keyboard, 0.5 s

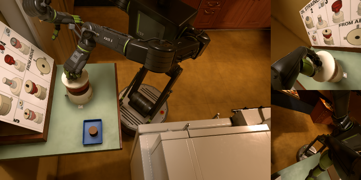R -285 648 724, 1 100 1, 65 -1 76, 96, tips 15 -32 110, 21 125 111, 4 126 112, -12 126 109, -30 121 87. L -216 689 494, -5 100 -2, 64 4 77, 15, tips 14 -30 124, 25 -64 127, 6 -56 125, -10 -43 56, -22 -42 51. Base. Camera 879, 7 85 53, 100 -8 0

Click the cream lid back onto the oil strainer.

L> d9 r42 w1 z65 thumb 0 30 0 index -1 -30 -1 middle 0 -35 0 ring 1 3 7 little -1 1 4
